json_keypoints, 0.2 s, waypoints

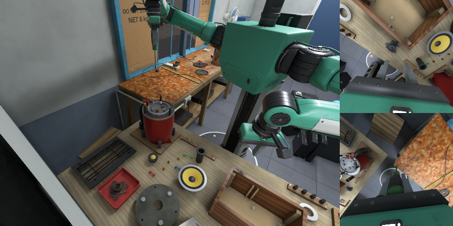R 498 -295 402, 0 0 -100, -26 -97 0, 29. L 419 341 174, -7 -12 -99, 82 -57 1, 43. Base. Camera 837 516 602, -39 -69 -61, -88 46 4
{"right": {"points": [498.4, -294.2, 522.0, 504.4, -271.1, 401.9, 491.8, -318.4, 402.2]}, "left": {"points": [427.7, 355.4, 292.6, 445.3, 323.1, 174.0, 393.5, 359.4, 173.3]}, "base": [0.0, 0.0, 0.000]}

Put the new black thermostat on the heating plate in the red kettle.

{"right": {"points": [498.7, -294.3, 522.2, 500.9, -285.1, 402.1, 495.8, -304.4, 402.2]}, "left": {"points": [406.9, 358.1, 251.7, 420.6, 327.5, 132.2, 377.1, 373.5, 132.2]}, "base": [0.0, -0.1, 0.000]}
